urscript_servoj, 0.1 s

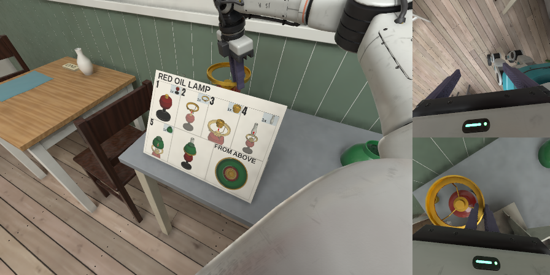R joints 110 50 -115 63 -89 92 -66, 546 -497 1018, -3 -26 -97, -97 23 -3, 16. L joints 25 112 17 138 -44 100 -129, 210 307 1133, 0 0 -100, 0 -100 0, 128. Torso joints 381. Base. Head -37 45. Camera 135 -49 1352, 57 -42 -71, -60 -80 0
servoj([1.9239, 0.8654, -1.9991, 1.0993, -1.5497, 1.6133, -1.1599]) # right
rq_move(223) # right
servoj([0.4393, 1.9583, 0.2944, 2.4139, -0.7608, 1.7482, -2.2516]) # left
rq_move(0) # left
set_torso([0.381])
set_base([0.000, 0.000, 0.0000])
set_head([-0.6443, 0.7854])

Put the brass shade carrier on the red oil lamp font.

servoj([1.9237, 0.8685, -1.9993, 1.1050, -1.5514, 1.6098, -1.1654]) # right
rq_move(171) # right
servoj([0.4375, 1.9597, 0.2956, 2.4133, -0.7604, 1.7472, -2.2522]) # left
set_base([0.000, 0.000, -0.0001])
